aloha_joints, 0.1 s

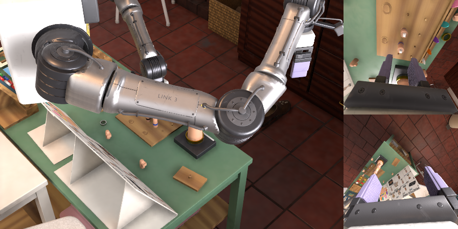R joints 75 21 -56 84 71 -115 54, 590 -122 560, 0 0 -100, 0 -100 0, 94. L joints 34 51 -95 109 35 -62 22, 271 243 111, 0 0 -100, 81 59 0, 36. Torso joints 622. Camera 157 -1083 1350, 9 71 -69, 99 -14 -2
[0.597, 0.882, -1.659, 1.905, 0.612, -1.076, 0.378, 0.39, 1.305, 0.369, -0.980, 1.460, 1.239, -2.014, 0.940, 1.00, 0.622]

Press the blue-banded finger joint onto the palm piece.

[0.559, 0.869, -1.665, 1.841, 0.581, -1.020, 0.372, 0.39, 1.306, 0.369, -0.980, 1.459, 1.238, -2.014, 0.940, 1.00, 0.622]
